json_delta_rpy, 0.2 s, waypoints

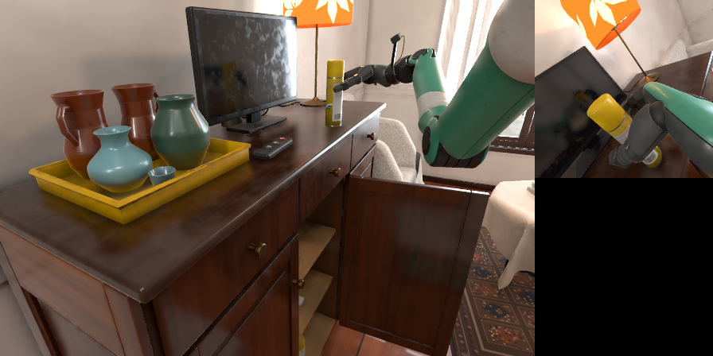R 535 -629 1183, 83 42 -36, 45 -89 0, 90, tips 22 2 153, 30 113 155, 6 113 154. Camera 179 407 1312, 49 -78 -39, -86 -51 -4

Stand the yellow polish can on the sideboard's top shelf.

{"arm": {"position": {"x": 0.4, "y": -0.1, "z": -3.3}, "rotation": {"roll": 1.3, "pitch": -2.9, "yaw": -0.5}, "thumb": {"thumb_x": 0.1, "thumb_y": -0.5, "thumb_z": 0.0}, "middle": {"middle_x": 0.0, "middle_y": 0.2, "middle_z": 0.0}}}
